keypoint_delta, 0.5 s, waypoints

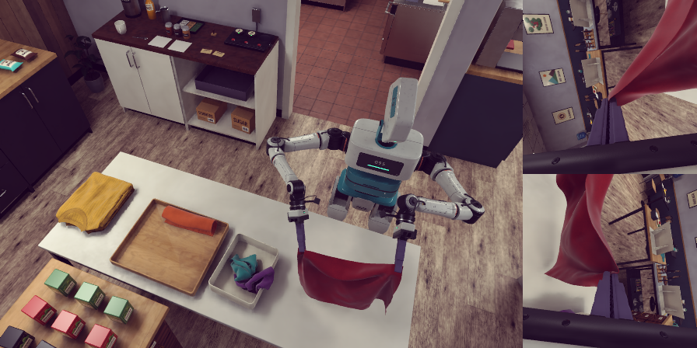R 165 1369 726, 10 58 -81, -41 -72 -56, 2. L 496 1254 581, -25 41 -88, 12 91 39, 2. Base. Camera 1721, 0 77 64, 100 1 0

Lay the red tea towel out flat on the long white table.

R492473488394481496403465498 L512566465482510514481519516 B500500500
